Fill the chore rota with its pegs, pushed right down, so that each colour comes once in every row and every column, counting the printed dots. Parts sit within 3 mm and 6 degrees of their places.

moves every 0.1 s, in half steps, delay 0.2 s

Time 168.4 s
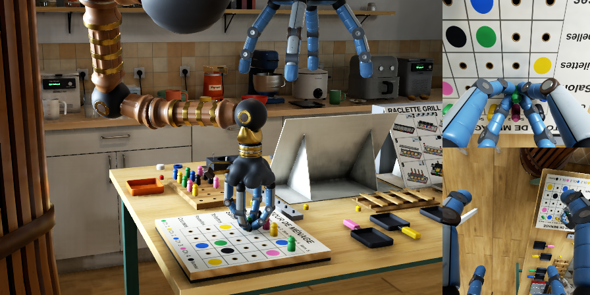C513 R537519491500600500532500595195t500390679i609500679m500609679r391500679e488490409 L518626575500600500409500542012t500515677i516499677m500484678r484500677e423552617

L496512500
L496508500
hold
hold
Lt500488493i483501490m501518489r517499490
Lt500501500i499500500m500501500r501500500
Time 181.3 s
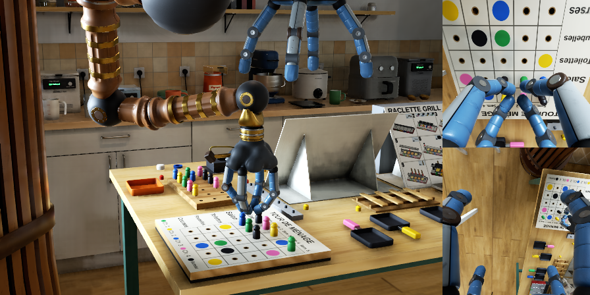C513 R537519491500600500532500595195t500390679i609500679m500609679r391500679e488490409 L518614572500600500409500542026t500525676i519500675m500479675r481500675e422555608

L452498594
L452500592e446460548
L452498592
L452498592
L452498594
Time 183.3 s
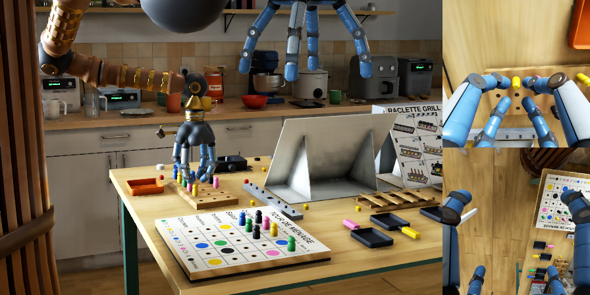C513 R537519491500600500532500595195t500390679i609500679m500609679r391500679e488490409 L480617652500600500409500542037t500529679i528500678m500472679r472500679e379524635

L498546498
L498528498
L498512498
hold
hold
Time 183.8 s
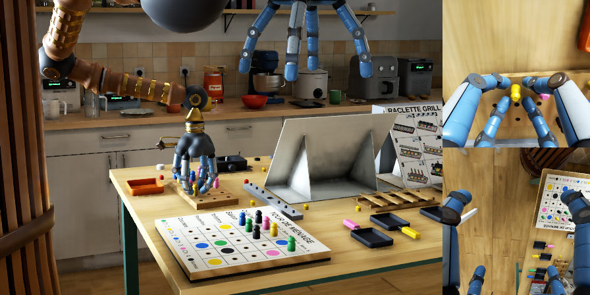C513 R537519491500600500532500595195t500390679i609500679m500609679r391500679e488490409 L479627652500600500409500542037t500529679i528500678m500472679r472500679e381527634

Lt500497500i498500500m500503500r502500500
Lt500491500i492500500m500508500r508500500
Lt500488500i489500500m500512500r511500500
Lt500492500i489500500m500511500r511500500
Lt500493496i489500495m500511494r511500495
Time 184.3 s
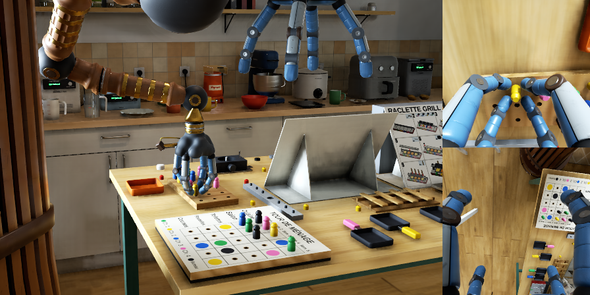C513 R537519491500600500532500595195t500390679i609500679m500609679r391500679e488490409 L479627652500600500409500542026t500522679i524500679m500477679r476500679e381527634

Lt500484490i478500486m500523485r522500486
L496496498t500479487i472500481m500529480r528500481
L498478500t500477486i470500479m500532478r531499478
L498456498t500476484i467500475m501536474r534499475
L502430490t500476484
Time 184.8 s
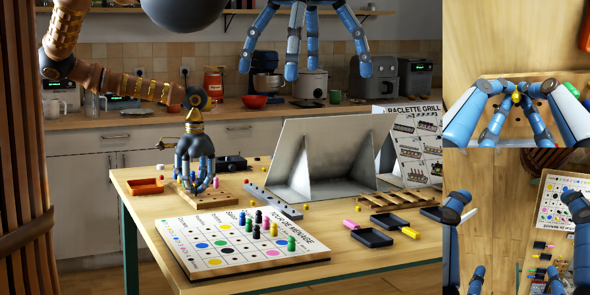C513 R537519491500600500532500595195t500390679i609500679m500609679r391500679e488490409 L479626652500600500409500542012t500516677i516500677m499484678r484500677e381527634

L509418474i467501476m501535474
L522438445
L538470416
L546490400
L546496400
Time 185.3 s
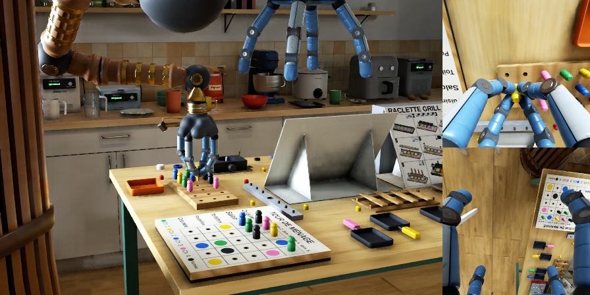C513 R537519491500600500532500595195t500390679i609500679m500609679r391500679e488490409 L483610643500600500409500542012t500515677i516500677m499484678r484500677e379524635

L544500400
L542500400e555538486
L542498400i468501477m501535475r533500476
L542498400
L544498400
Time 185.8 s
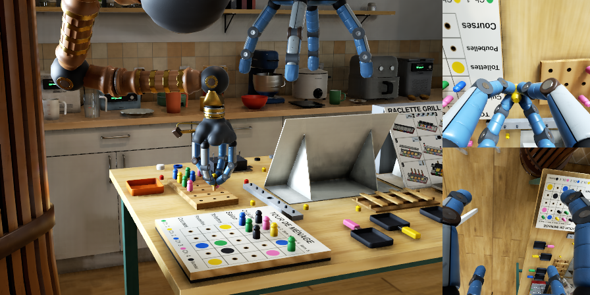C513 R537519491500600500532500595195t500390679i609500679m500609679r391500679e488490409 L496609616500600500409500542012t500515677i516500677m499484678r484500677e391534632

L544498400
L544498400
L544498400
L542498400e570540449
L542498402e569538443
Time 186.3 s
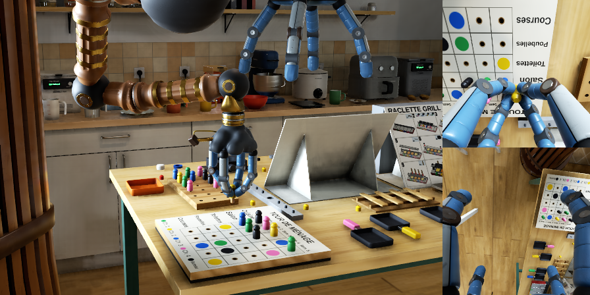C513 R537519491500600500532500595195t500390679i609500679m500609679r391500679e488489409 L509609589500600500409500542012t500515677i516500677m499484678r484500677e408546623

L542500402e567538433
L542500402
L538504410
L533506421
L522508445t500477484i469502477m501534475r533499475
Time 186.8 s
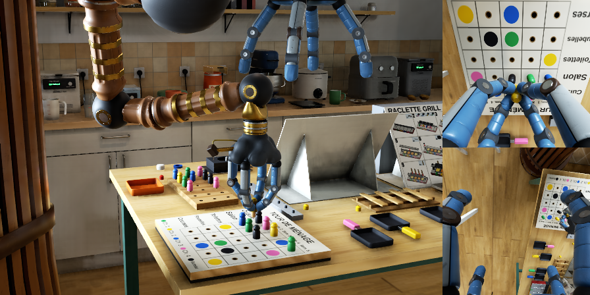C513 R537519491500600500532500595195t500390679i609500679m500609679r391500679e488489409 L521610563499600500409499542012t500515677i516500677m500484678r484500677e426557606

L511508466
L505504484
Lt500476484i468502476m501535474r534499475
hold
hold
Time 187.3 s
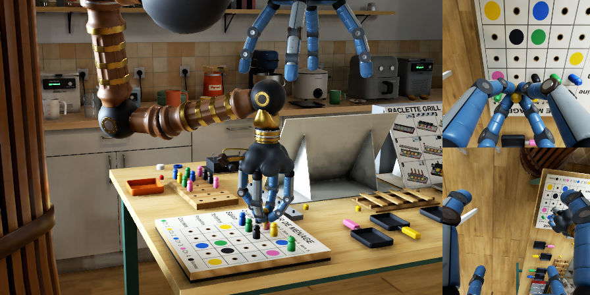C513 R537519491500600500532500595195t500390679i609500679m500609679r391500679e488489409 L526612552499600500409500542012t500515677i516500677m500484678r484500677e432561593

L496520500
L496542500
L496544500
L498536500e502498506
L498526498
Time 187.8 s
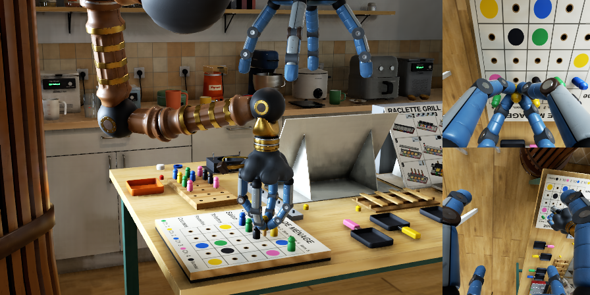C513 R537519491500600500532500595195t500390679i609500679m500609679r391500679e488489409 L526618552500600500409500542012t500515677i516500677m500484678r484500677e432560594

L496518498
L496516500
L496516500
L498510498
hold
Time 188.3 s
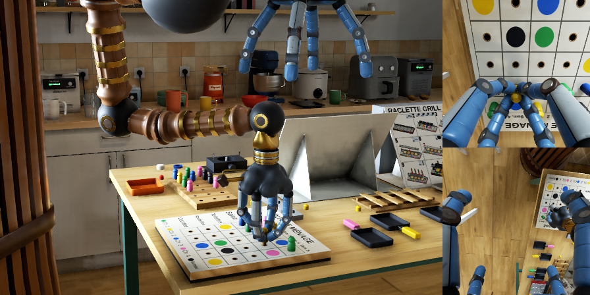C513 R537519491500600500532500595195t500390679i609500679m500609679r391500679e488489409 L526625552500600500409500542012t500515677i516500677m500484678r484500677e431560596

L496498500
hold
hold
hold
L498506500
L498512500
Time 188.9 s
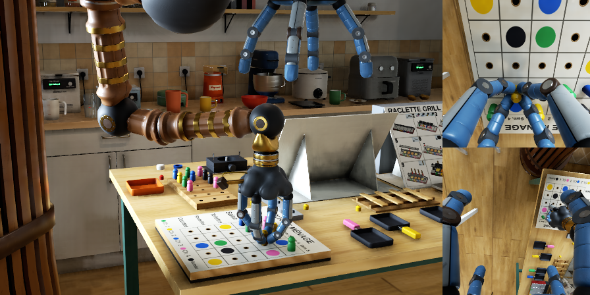C513 R537519491500600500532500595195t500390679i609500679m500609679r391500679e488489409 L526626552500600500409500542012t500515677i516500677m500484678r484500677e431560596

L496508498
hold
hold
Lt500482488i475502483m501528481r527499482
Lt500494497i491501496m500510495r510500495
Lt500501500i501500500m500499500r499500500
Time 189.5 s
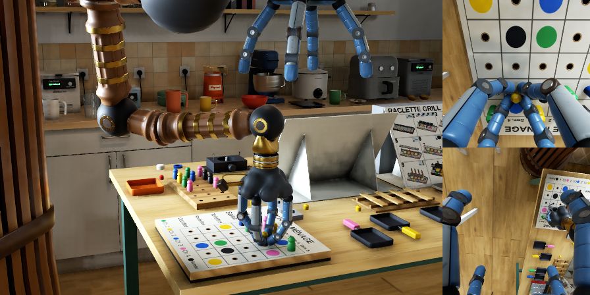C513 R537519491500600500532500595195t500390679i609500679m500609679r391500679e488489409 L526627552500600500409500542012t500515677i516500677m500484678r484500677e431560596

Lt500501500m500499500r499500500
L498506500t500502499i501500499m500499499r499500499
Li502500499m500499499r499500499
Lt500506500i506500500m500494500r495500500
Lt500509501i511500501m500490501r490500501
Lt500508501i509500501m500488501
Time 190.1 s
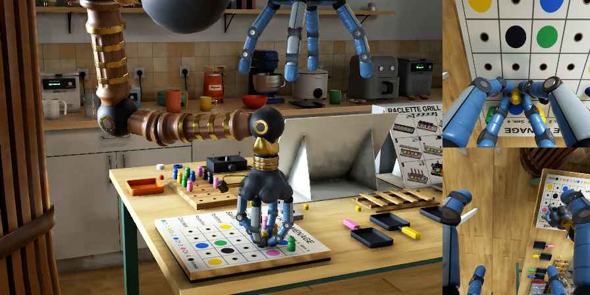C513 R537519491500600500532500595195t500390679i609500679m500609679r391500679e488489409 L526628552500600500409500542017t500518677i518500677m500481678r481500677e431560596

Lt500505501i505500501m500490501
L496494498m500493501r498500501
L498474498t500502501i500500501r498500501
L496452504i500500501m500497502r499500501
L487438523m500502500
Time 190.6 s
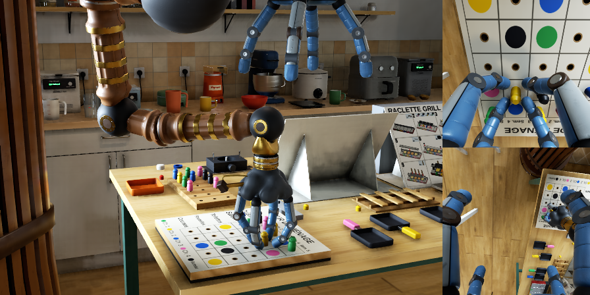C513 R537519491500600500532500595195t500390679i609500679m500609679r391500679e488489409 L526627552500600500409500542039t500528678i528500678m500469678r472500678e431560596

L478436549m500504500e489490534
L471456577m500505499e476482557
L464480595m500503500
L460496600
L460498600
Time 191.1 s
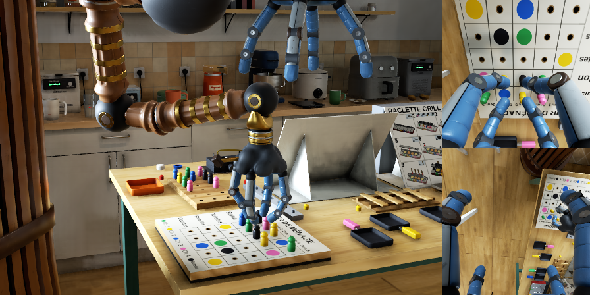C513 R537519491500600500532500595195t500390679i609500679m500609679r391500679e488489409 L523614562500600500409500542039t500529679i528500679m500470679r471500679e427557604

L460498600
L460498598e452466554
L460498598e452464550
L462498600e452464542
L462498600
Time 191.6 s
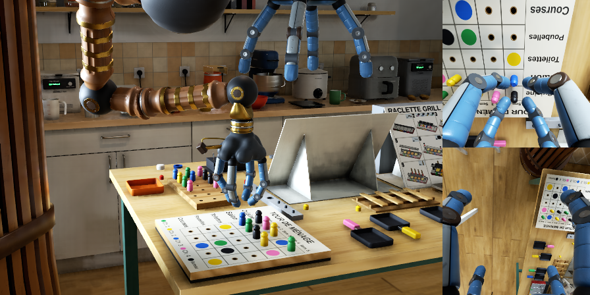C513 R537519491500600500532500595195t500390679i609500679m500609679r391500679e488490409 L512613590500600500409500542038t500529679i528500679m500471679r471500679e412548621

L460500600
L460498598
L460498598
L460498600
L462498600
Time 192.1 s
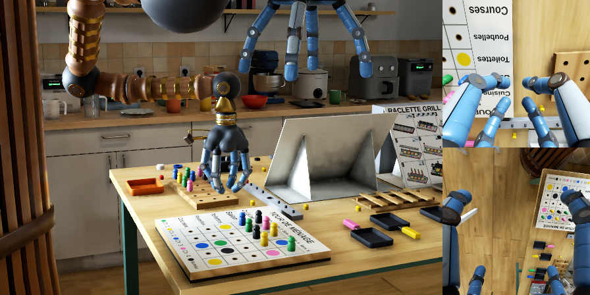C513 R537519491500600500532500595195t500390679i609500679m500609679r391500679e488490409 L502613617500600500409500542038t500529679i528500679m500471679r471500679e398538630

L462498598
L460498598e475466525
L460498600e477464525
L460498600
L460498598
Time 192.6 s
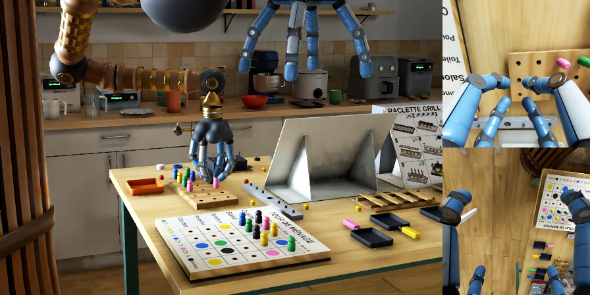C513 R537519491500600500532500595195t500390679i609500679m500609679r391500679e488490409 L492613645500600500409500542038t500529679i528500679m500471679r471500679e389529636

L460498598
L462498598e494494504
L462500596e500508494
L464508587e506504500
L469512575
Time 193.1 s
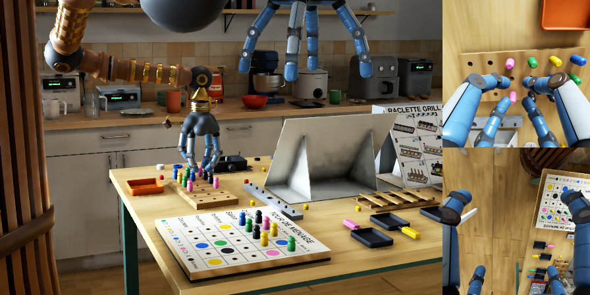C513 R537519491500600500532500595195t500390679i609500679m500609679r391500679e488490409 L482613673500600499409500542038t500529679i528500679m500471679r471500679e385523641

L478514553
L485514529
L491508512
L496500502
hold
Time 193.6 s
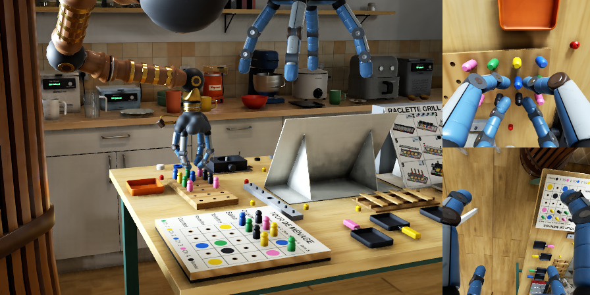C513 R537519491500600500532500595195t500390679i609500679m500609679r391500679e488490409 L475617690500600499409500542038t500529679i528500679m500471679r471500679e386522642

hold
L498524498
L500548498
L500546498
L498530498
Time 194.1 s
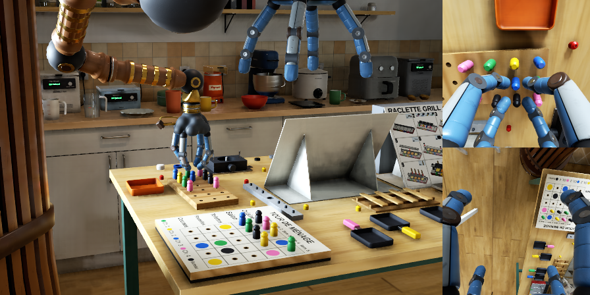C513 R537519491500600500532500595195t500390679i609500679m500609679r391500679e488490409 L475619691500600500409500542038t500529679i528500679m500471679r471500679e387523642

L498514498
hold
hold
hold
Lt500497500i497500500m500503500r503500500
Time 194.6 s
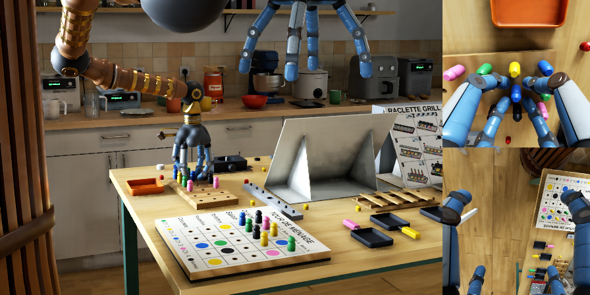C513 R537519491500600500532500595195t500390679i609500679m500609679r391500679e488490408 L475627691500600500409500542038t500529679i528500679m500471679r471500679e389525640

Lt500492500i491500500m500509500r509500500
Lt500488500i488500500m500512500r513500500
Lt500493500i494500499m500506499r507500499
Lt500492496i488500494m500512494r513500494
Lt500484490i475500485m500525485r524500485
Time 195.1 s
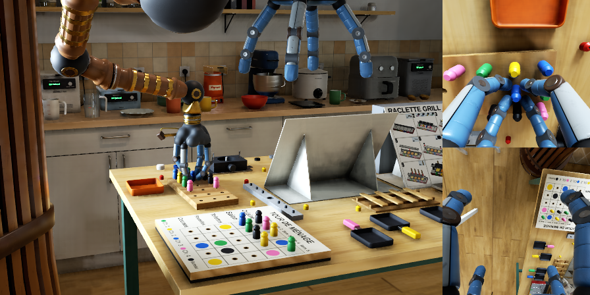C513 R537519491500600500532500595195t500390679i609500679m500609679r391500679e488490409 L475627691500600500409500542023t500521679i521500680m500478680r478500680e389525640

Lt500477485i466500477m500534477r534500477
Lt500475484i464500474m500536474r536500473
L498494500t500475483i464500473m501536473r537499472
L498476500
L498454496
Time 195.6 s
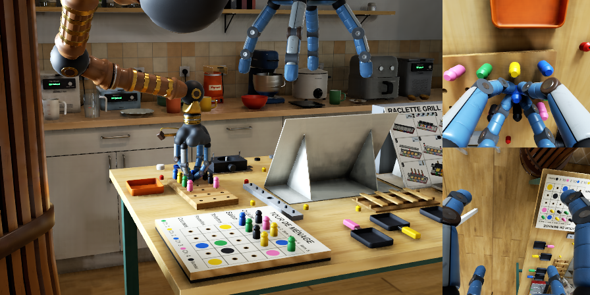C513 R537519491500600500532500595195t500390679i609500679m500609679r391500679e488490408 L475627691500600500409500542012t500516677i516500677m499484677r484501678e389525640

L499430486
L503418472
L513438440
L522470407
L527492391
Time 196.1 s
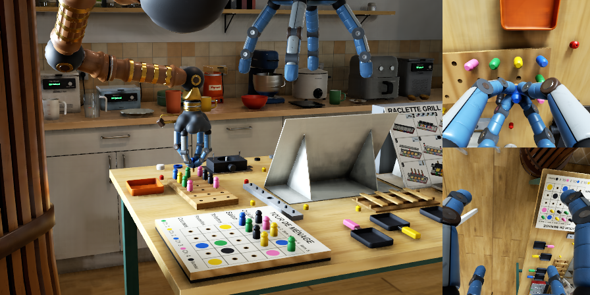C513 R537519491500600500532500595195t500390679i609500679m500609679r391500679e488490408 L476613688500600501409500542012t500516677i515500677m500484677r484500677e384521642

L529498389
L527498391
L525498393
L525500393
L527500391
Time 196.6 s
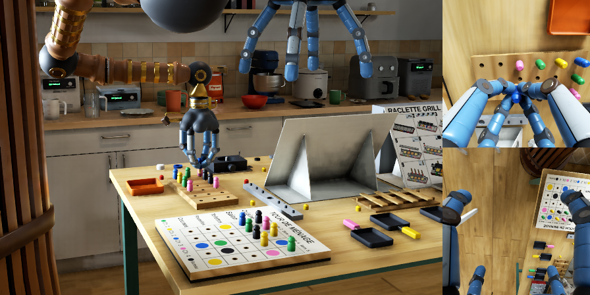C513 R537519491500600500532500595195t500390679i609500679m500609679r391500679e488490409 L483609661500600501409500542012t500516677i515500677m500484677r484500677e382527635

L525498391
L527498393
L527498393
L527498391
L525498393
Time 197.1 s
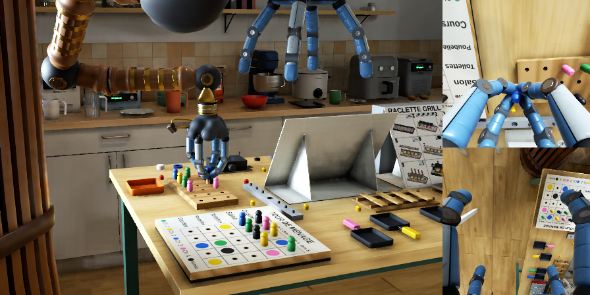C513 R537519491500600500532500595195t500390679i609500679m500609679r391500679e488490409 L491609631500600501409500542012t500516677i515500677m500484677r484500677e386534629

L525500393i464501473
L525498391
L525498391
L527498393
L527500395e556534466
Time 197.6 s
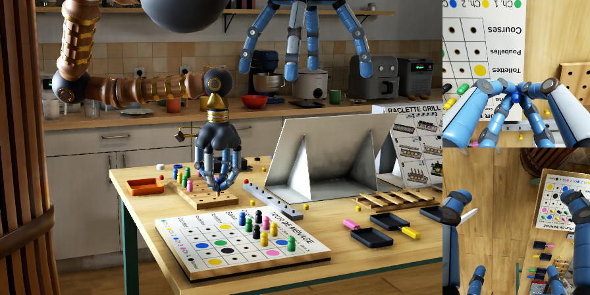C513 R537519491500600500532500595195t500390679i609500679m500609679r391500679e488490409 L498609602500600500409500542012t500516677i515500677m500484677r484500677e396543621

L522504403
L518508417
L513508440
L506508462
L501504482
